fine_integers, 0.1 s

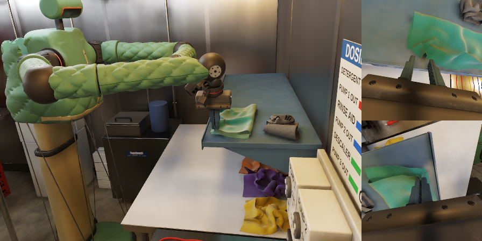R 925 -406 1276, 0 17 -99, -100 -4 0, 2. L 876 -194 1298, 70 0 -71, 0 -100 0, 31. Base. Camera 1104 -1336 1646, -29 89 -34, 96 28 -8
92507,-40602,127623,-21755,20902,1819,230,87648,-19394,129849,29025,-33,11968,3072,0,0,0

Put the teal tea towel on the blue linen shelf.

92654,-40659,127925,-21755,20907,1801,6,87657,-19389,129848,29025,-32,11965,3072,0,-3,-4
